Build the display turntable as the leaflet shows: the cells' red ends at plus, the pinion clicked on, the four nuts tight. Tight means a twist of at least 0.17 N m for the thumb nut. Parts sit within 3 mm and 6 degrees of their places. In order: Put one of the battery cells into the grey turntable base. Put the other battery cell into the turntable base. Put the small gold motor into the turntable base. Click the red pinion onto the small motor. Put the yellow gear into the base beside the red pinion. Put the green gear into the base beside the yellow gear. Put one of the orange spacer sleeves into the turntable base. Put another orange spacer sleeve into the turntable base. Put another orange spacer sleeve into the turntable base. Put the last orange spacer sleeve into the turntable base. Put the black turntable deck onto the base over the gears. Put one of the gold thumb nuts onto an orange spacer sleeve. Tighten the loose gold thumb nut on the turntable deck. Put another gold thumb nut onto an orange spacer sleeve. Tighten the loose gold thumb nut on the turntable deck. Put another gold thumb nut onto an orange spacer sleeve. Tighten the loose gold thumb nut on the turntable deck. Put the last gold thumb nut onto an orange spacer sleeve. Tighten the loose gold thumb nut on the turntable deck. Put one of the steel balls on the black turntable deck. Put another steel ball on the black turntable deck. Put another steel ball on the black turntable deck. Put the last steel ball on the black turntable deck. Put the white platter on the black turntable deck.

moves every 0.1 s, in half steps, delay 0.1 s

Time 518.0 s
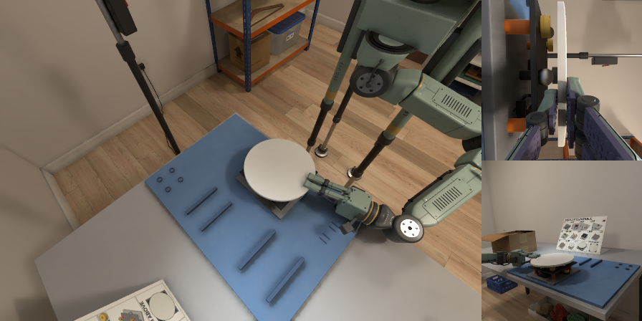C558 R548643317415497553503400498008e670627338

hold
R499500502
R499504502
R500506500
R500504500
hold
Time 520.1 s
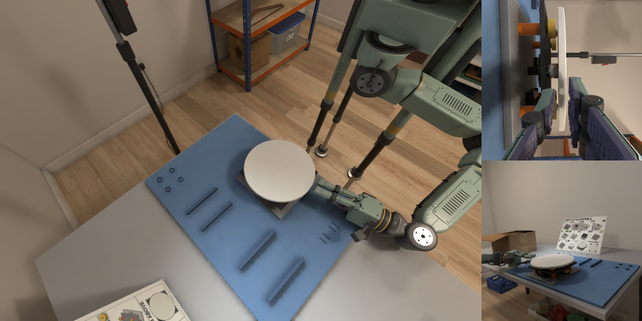C558 R554645313415496553503400498014e672627340

R522448485
R517420488
R513402490e512446504
R509400492e509444502
R507420495
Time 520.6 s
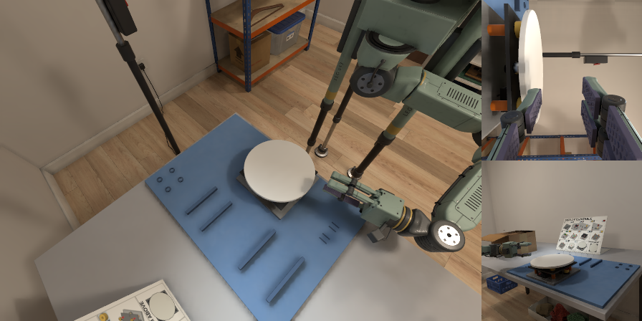C558 R559627309415497552503400499050e674616341

R507446498
R506472499
hold
hold
hold
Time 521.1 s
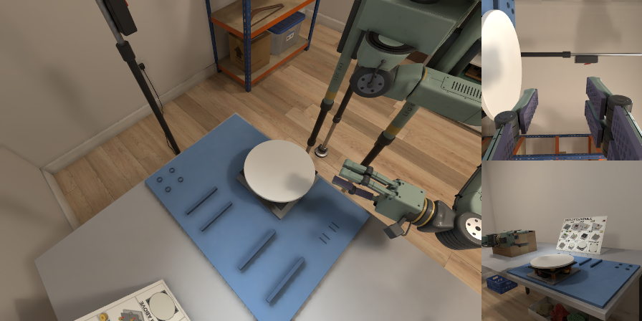C558 R560618309415497553503400499050e675613342

hold
hold
hold
hold
hold
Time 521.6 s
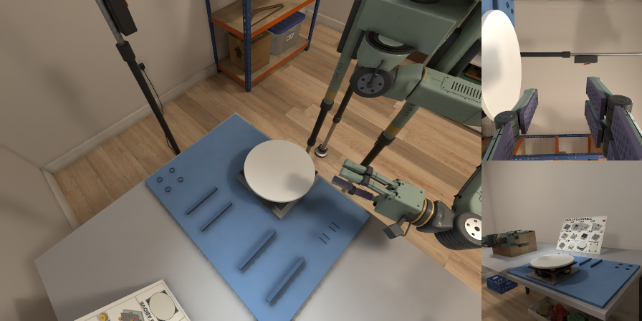C558 R560618309415496553503400498050e675613342

hold
hold
hold
hold
hold
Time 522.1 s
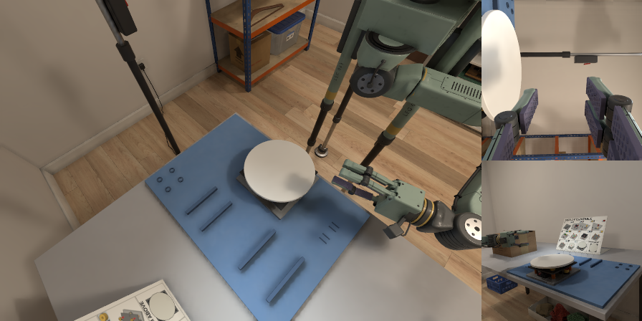C558 R560618309415496553503400498050e675613342

done
